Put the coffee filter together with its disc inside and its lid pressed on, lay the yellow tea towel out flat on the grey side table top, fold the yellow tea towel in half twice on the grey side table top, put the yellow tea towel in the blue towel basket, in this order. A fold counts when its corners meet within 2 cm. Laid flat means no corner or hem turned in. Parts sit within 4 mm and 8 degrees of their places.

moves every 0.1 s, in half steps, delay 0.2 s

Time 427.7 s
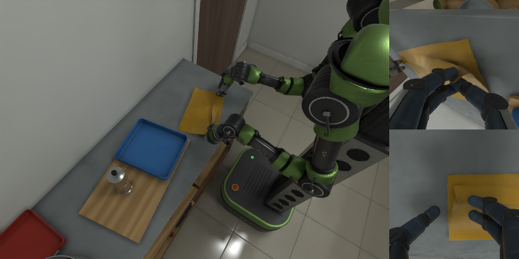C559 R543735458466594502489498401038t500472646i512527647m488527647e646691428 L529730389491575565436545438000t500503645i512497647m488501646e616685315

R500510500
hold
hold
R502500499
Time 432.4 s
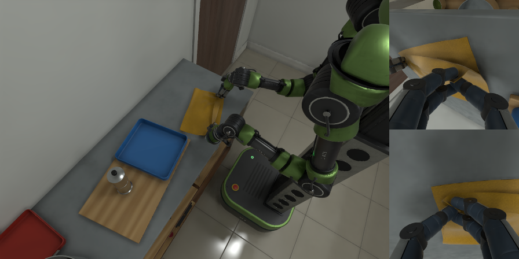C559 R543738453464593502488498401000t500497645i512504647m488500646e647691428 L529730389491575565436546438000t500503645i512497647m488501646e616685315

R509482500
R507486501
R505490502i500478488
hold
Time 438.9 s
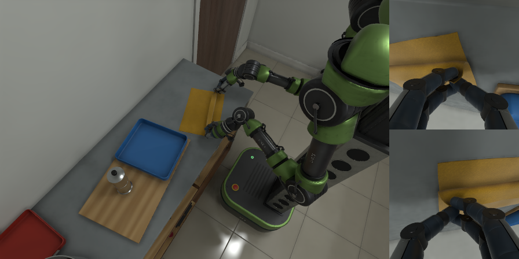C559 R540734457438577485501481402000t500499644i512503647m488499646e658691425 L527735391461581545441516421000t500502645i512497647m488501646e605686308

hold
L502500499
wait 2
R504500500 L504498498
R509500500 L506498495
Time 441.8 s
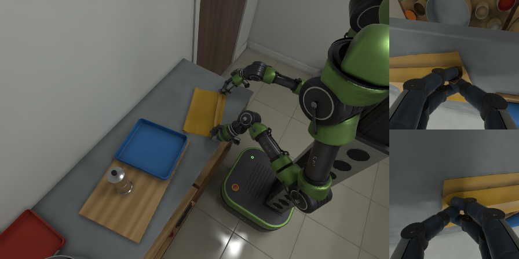C559 R547735458438577484501481402000t500499644i512504647m488499646e664690422 L533736389462581545441516421000t500501644i512497647m488501646e605684302

hold
L500498496
hold
hold
hold
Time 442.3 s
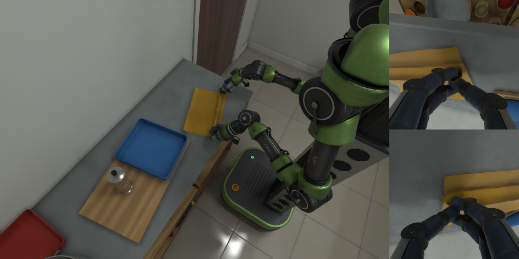C559 R547734458438577484501481402000t500499644i512504647m488498646e664690423 L532735389462581545441516421000t500501644i512496647m488502646e606684302

R507500501 L506500495
R513500501 L510500493
R517502499 L516500493
R517504499 L518502492
R517506499 L518506492
R517508499 L517510494
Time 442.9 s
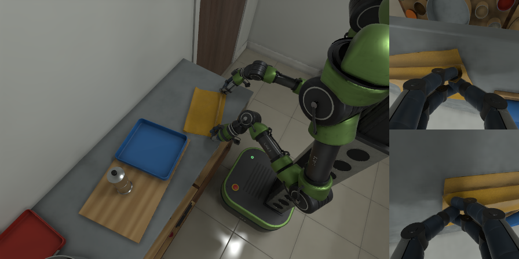C559 R548735458438577484501481402000t500499644i512504647m488498646e665689422 L533735388461581545441516421000t500501644i512496647m488502646e605683301

R515510500 L515512493
R513510501 L513512494
R510510502 L509510496
R507508501 L507508497
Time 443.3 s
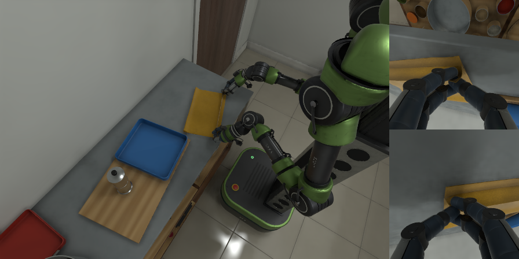C559 R551736457438577485501481402000t500500644i512504647m488498646e668689421 L536736387461581545441516421000t500501644i512497647m488502646e605682299

hold
R503504501 L503504497
L501502497
hold
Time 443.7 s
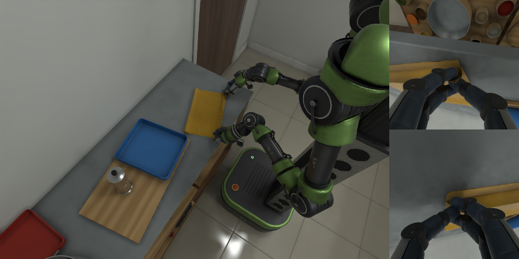C559 R552737457438577485501481402000t500500644i512504647m488498646e669688421 L537738387461581545441516421000t500501644i512497647m488502646e604682298

hold
R501500497 L503500501
R499500494m500482489 L503500503500500500500t500477485m500518489
Rt500515491i500484491m500489493 Lt500484490i500516491m500511493
R499500494t500503498i500494496m500499498 L502498504t500496497i500506496m500501498
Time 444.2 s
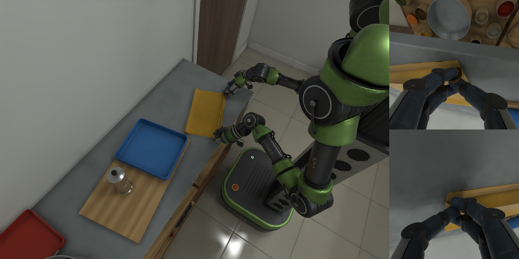C559 R552737457438577485501481402000t500500644i512504647m488498646e669688421 L537738387461581545441516421000t500501644i512497647m488502646e604682298

R499500494t500488501i500508499m500513501 L500498504t500511501i500492499m500487501
R499500494t500486502i500509499m500513501 L501498506t500513502i500490500m500488501
R499500494t500485502i500510500m500511501 L503500507t500514502i500490500
R502500495 L505500506
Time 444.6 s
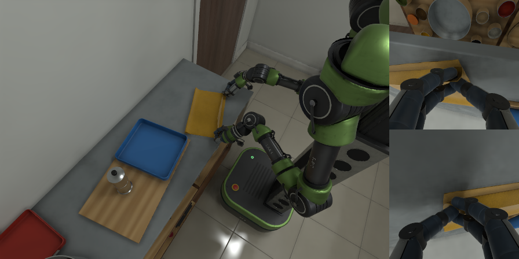C559 R552737456438577485500481402000t500496643i512507646m488503645e669688421 L538738388461581545441516421000t500505644i512494646m488496645e603682298

Rt500498500i500502500 Lt500502500i500499500
Rt500502500i500499500 L504500500t500499500m500499500
R507500497t500503499m500498499 L508500499m500501500
R513500494t500506498i500495499m500495499 L514500498t500496499i500503499m500504499
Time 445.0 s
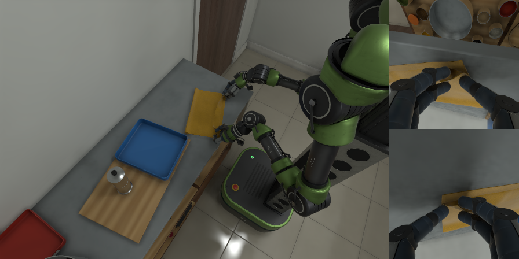C559 R552738455438577485500481402012t500484645i512514646m488512647e669688421 L538738389461581545441516421011t500516646i512486646m488488647e602683298

R517500494t500508497i500493498m500492498 L521500497t500495498i500504499m500506498
R519500494t500506498i500495498m500494498 L523500498i500503499m500504499
R522500495t500502499m500497499 L525500497t500499500i500501500
R524500496t500499501i500500501 L524498496
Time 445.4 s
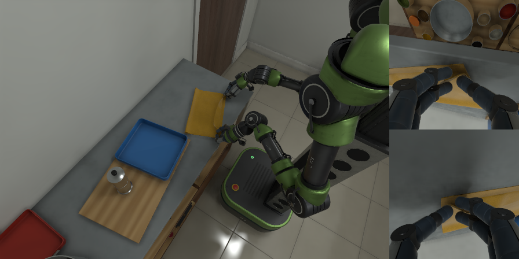C559 R554738455438577485500481402000t500491643i512509645m488507645e671688421 L541738389461581545441516421003t500511644i512489646m488492646e601682297

R525496497t500498501i500501501m500502501 L522496495t500501501m500499501
R525490497t500497501i500502501 L522490495
R523482496t500498501 L522484495
R518474496t500498501m500502501 L520476495
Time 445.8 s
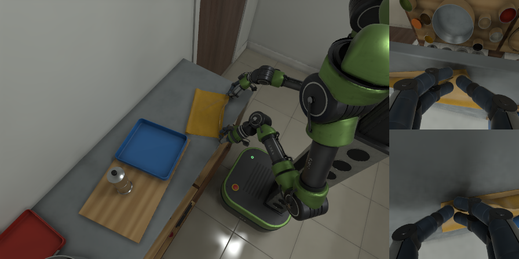C559 R558738454438577485501481402000t500491644i512508645m488506645e674687419 L544738388461581545441516421003t500511645i512490646m488492646e599681294

R514470496 L515472495
R512468497t500497501i500503501m500505501 L510470498t500502501i500498501m500496500
R505476498 L506478499
R504488498
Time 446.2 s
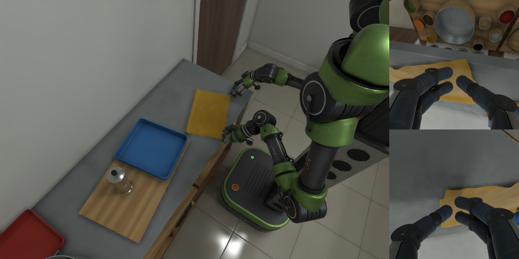C559 R561733453438577485500481402003t500489644i512509646m488508646e678686418 L548734387461581545441516421004t500512645i512490646m488492647e596681292

Lt500501500i500499500m500498500
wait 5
L500500500
L498502501
hold
L500500500
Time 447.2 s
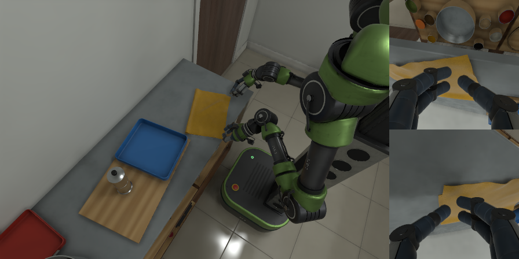C559 R562731453438577485500481402008t500487645i512512647m488512646e679685418 L548732387461581545441516421009t500514646i512488647m488488646e596680292

hold
hold
R499498498501496497500t500499500i500501500m500501500 L498498501500504500500t500501500i500499500m500499500
R497498497503492497500t500495500i500505500m500505500 L496498502497508499500t500504500i500496500m500496500
R489498494504486494500 L491496504494516496500t500504500i500495500
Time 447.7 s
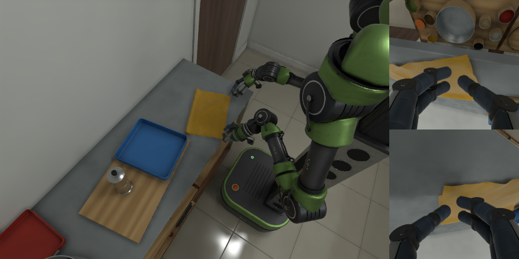C559 R562731453438577485501481402008t500487645i512512647m488512646e678685418 L548732387461581545441516421009t500514646i512488647m488488646e596680292

R483498492506478489500i500504500 L488494508489526496500m500496500
R480496489507472486500t500495500i500506500m500506500 L485494511487532495500t500505500i500495500m500494500
R477496488509470485500 L485494511486536493500t500504500m500496500
R476494486509468485500t500493500i500508500m500507500 L486494513486538493500t500507500i500493500m500493500
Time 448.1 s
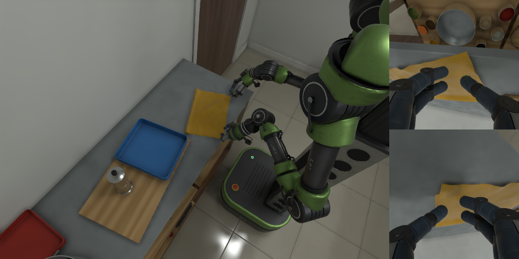C559 R560731452443580481509483402018t500482645i512517647m488517646e676686419 L546731388468583545433514427017t500518646i512483647m488484646e599681293

R476494486511468484500t500496500i500504500m500504500 L486492513486538493500t500504500i500496500m500497500
R479494487511468484500t500492500i500508500m500508500 L486492513486538493500t500507500i500492500m500492500
R476494486509468485500t500496500i500504500m500504500 L483492512486536493500t500503500i500496500m500496500
R477494488509468485500t500492500i500508500m500508500 L483494512487536495500t500508500i500492500m500492500
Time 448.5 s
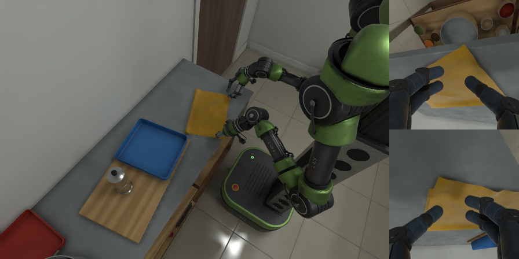C559 R556730450455586477526487404031t500475645i512524647m488523646e669688422 L544730390482588543419512443029t500524646i512477647m488478647e604682297

R475494489509468485500t500496500i500504500m500504500 L483494512487538495500t500503500i500497500m500497500
R477492488509468485500t500491500i500509500m500509500 L484494514487538495500t500508500i500492500m500492500
R476492486509468485500t500496500i500504500m500504500 L484494514486538493500t500503500i500497500m500497500
R476492486509468485500t500491500i500509500m500509500 L484494514486538493500t500509500i500491500m500491500
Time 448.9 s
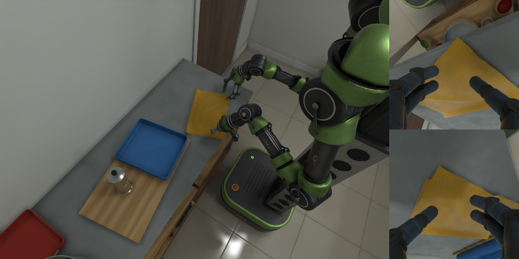C559 R552730448468591474543489410045t500468645i512531647m488530647e661690424 L542730392495592539408511461043t500530646i512471647m488471647e606684304

R476494486511470484500t500497500i500504500m500504500 L484494514486538493500t500503500i500497500m500497500
R475494487511470484500t500491500i500509500m500509500 L487492515486536493500t500509500i500491500m500491500
R474494485509468485500t500497500i500504500m500504500 L487492515486536493500t500503500i500497500m500496500
R472496486509470485500t500491500i500509500m500509500 L487492515486536493500t500509500i500491500m500490500
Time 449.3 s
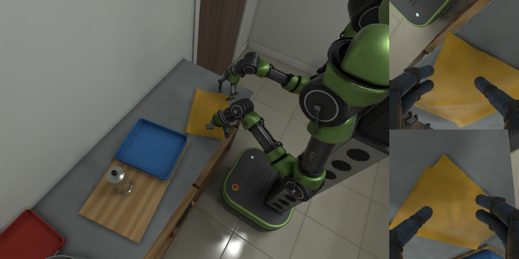C559 R548729445481595475558490419060t500461645i512538647m488538647e652691427 L539729395506595531402512482056t500537646i512464647m488464647e604687312

R471498489508474488500 L484494514486536493500t500503500i500496500m500496500
R467506491505482491500 L480500513489532494500t500508500i500492500m500493500
R464514494502490495500 L475506513491524495500
R461520496 L467516515495514498500m500496500
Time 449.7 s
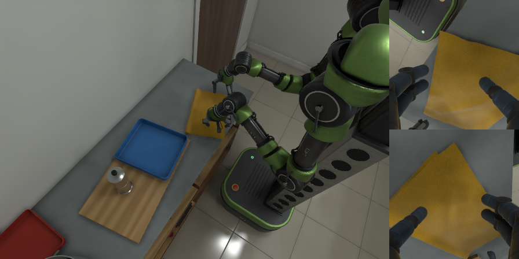C559 R543728443494597477570488429077t500452645i512546647m488546647e643691429 L536728397516597520401516502070t500544646i512457647m488456647e600689320

R459524496500498500500 L463522515
R466522498 L462526513500502500500
R474520496 L466526513
R486520498 L477524508
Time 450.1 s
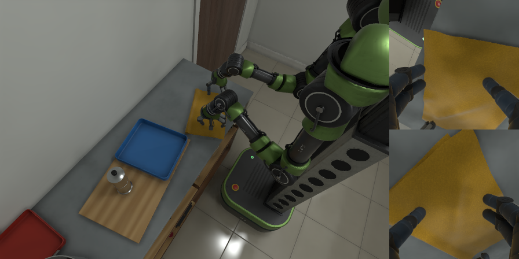C559 R536732443496597477572487432079t500451645i512547647m488547647e636691430 L531731400519597515402518510080t500549646i512452647m488452647e595691327

R494518496 L487522506
R497516499 L496520502
R500514500 L498518501
R500512500 L498514501
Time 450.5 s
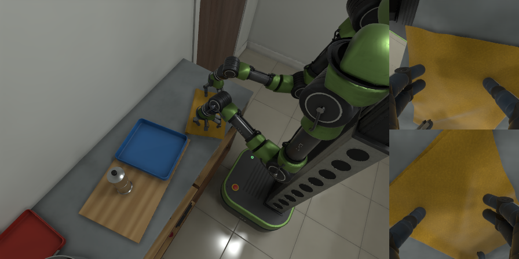C559 R534736442496597477572487432079t500451645i512548647m488547647e633690430 L527735401519597515402518510080t500549646i512452647m488452647e593691330

R500508500 L498510501
R496504502 L496504502
R492500501 L494502501
R490498502 L492500501
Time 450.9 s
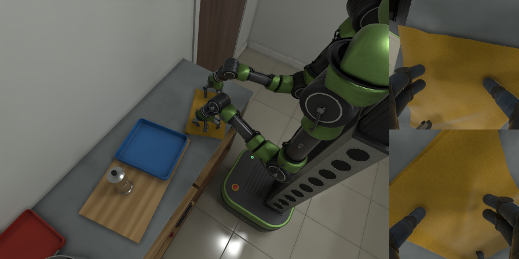C559 R533738442496597477572487432079t500451645i512548647m488547647e633690430 L526738401519597516402518510080t500549646i512452647m488452647e592691330

R487498501 L490500502
R490500502 L490500502
R492500501 L490500502
R496500500 Lt500500499
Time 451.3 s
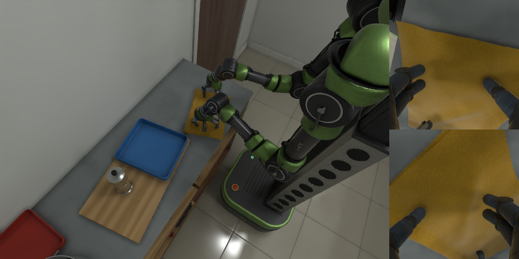C559 R531738443496597477572487432079t500451645i512548647m488547647e632690430 L524738402519597516402518510080t500549646i512452647m488452647e592691331

hold
hold
hold
hold
hold
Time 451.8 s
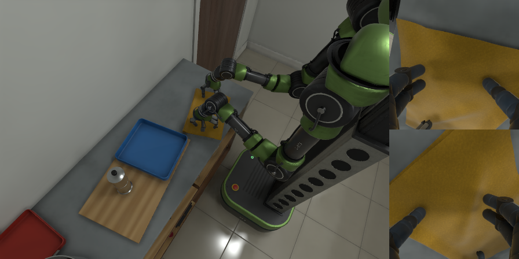C559 R530738443496597477572487432079t500451645i512548647m488547647e630690431 L523738402519597516402518510079t500549645i512452647m488452647e591691332

R501496502 L502496499
R501492502 L500492500
R502486499 L500486500t500501501
R504480498t500498500i500502500m500502500 L500482500m500499500
R507480501503498501500 L504482498501502502500
R513484505504496505500t500496500i500504500m500504500 L508484499502502504500t500504500i500495500m500495500
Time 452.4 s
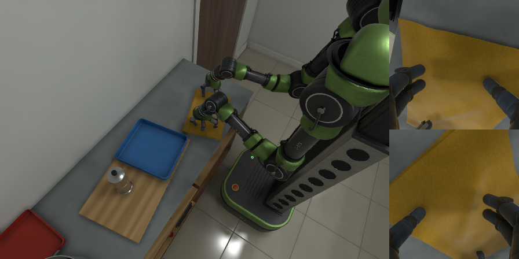C559 R530737443496597477572487432079t500451645i512548647m488547647e630690431 L523737402519597516402518510080t500550645i512452647m488452647e591691332

R522490510506494508500t500496500i500505500m500505500 L514490498502504510500
R532496512507492510500t500496500 L519498498505504515500t500504500i500495500m500496500
R535500515509490511500t500494500i500506500m500506500 L523502498505506520500t500506500i500494500m500494500
R538502516509490511500t500496500i500504500m500504500 L526504499505508522500
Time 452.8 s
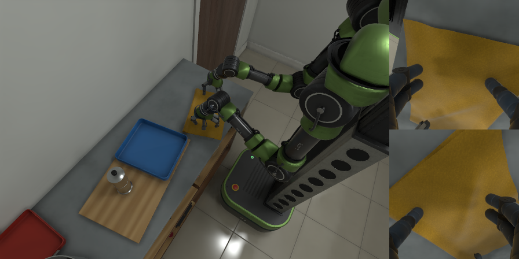C559 R532734444493598480574491433088t500447645i512552647m488552647e633690430 L524734402516597516402514511087t500553646i512448647m488448647e592691331

R538504516509490511500t500493500i500507500m500507500 L528504498505508522500t500508500i500493500m500492500
R537504514508490512500t500496500i500504500m500504500 L528506498505508522500t500505500m500495500
R532506512508492512500t500495500i500505500m500505500 L522508499506506517500t500505500i500495500m500495500
R526508508507494510500 L515512500504504514500
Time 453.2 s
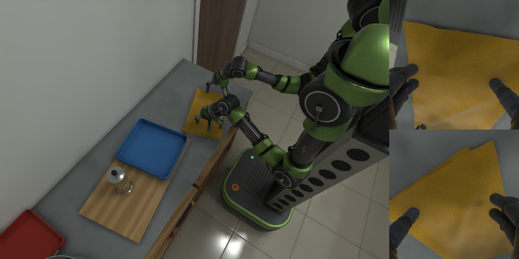C559 R538735447488598485578500437100t500441646i512558647m488558647e642691429 L528735402504598519401501516102t500560646i512442647m488441647e597690324

R515512504506496508500 L508512499504502509500
R508512503505498506500t500499500 L504514498
R504512500m500501500 L502510499502500504500
R502510499502500504500 L503508501
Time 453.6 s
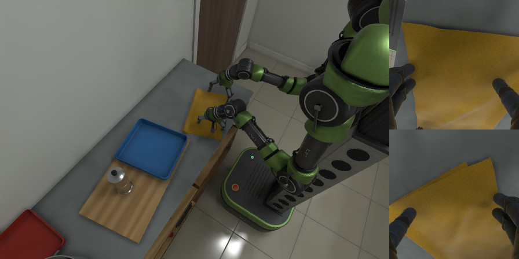C559 R542736448483598488580507440107t500437646i512561647m488561647e649691428 L530737402497598521402493518108t500564646i512438647m488438647e600689318

hold
hold
hold
R502502499 L501504497
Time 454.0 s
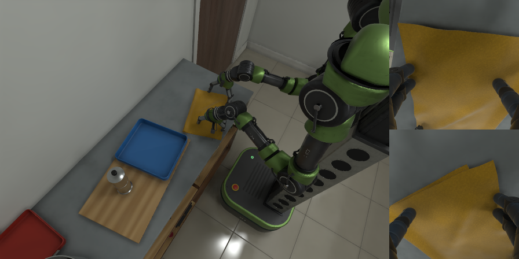C559 R542738449481598489580509441108t500437646i512562647m488562647e651691427 L530738402496598521402492518108t500564646i512438647m488438647e600689317

R500502500 L499504498i500499499
R498502501 L497504499
R494500505 L494504501
R490500507 L490502502
R488500508 L488502503i500501501
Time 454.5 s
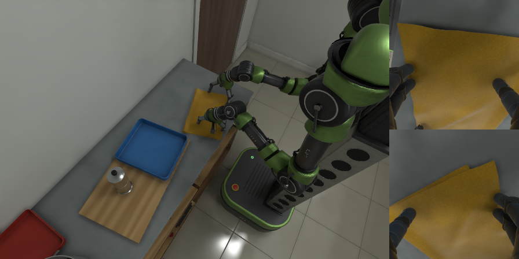C559 R542738449481598489580509440108t500437646i512562647m488562647e651691427 L530739402497598521402493518109t500564646i512437646m488438647e600689318

R490500507i500499500 L486500504i500503501
R491500504 L488500503i500504501
R495500502 L492500501i500505502
Li500505502
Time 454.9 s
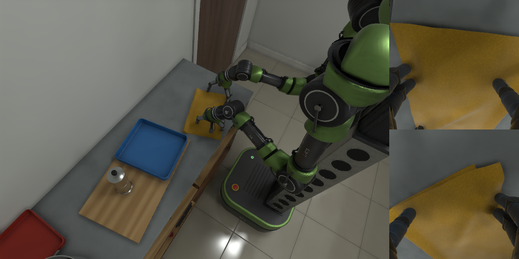C559 R540738450481598489580508440109t500437646i512563647m488562647e649691428 L528739403497598521402493518110t500564646i512434646m488438647e599689319

Ri500498500 Li500505502
Li500506501
Ri500497500 Li500506501
Li500506501
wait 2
